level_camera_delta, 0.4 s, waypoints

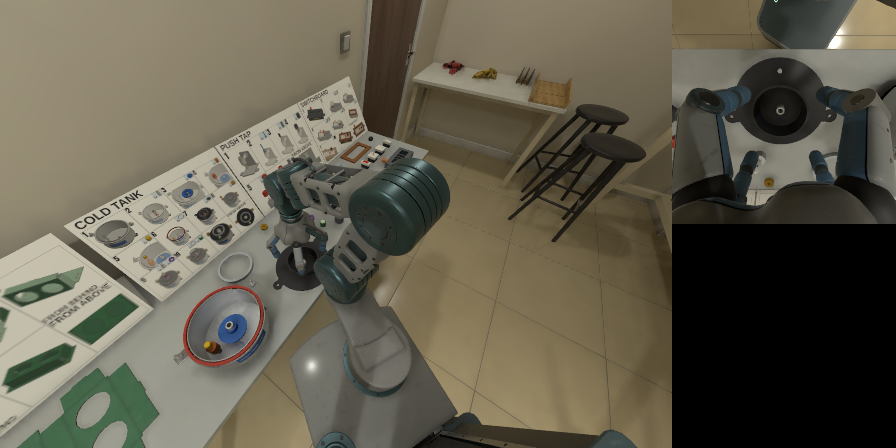R -111 582 380, 0 100 -1, -98 0 -18, 118, tips 0 -69 158, 68 0 158, 0 68 158, -69 0 158. Base. Camera 680, 0 77 64, 100 0 0

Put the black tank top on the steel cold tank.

R502517504501499500507t500497500i505500500m500504500r498500500 B500500500
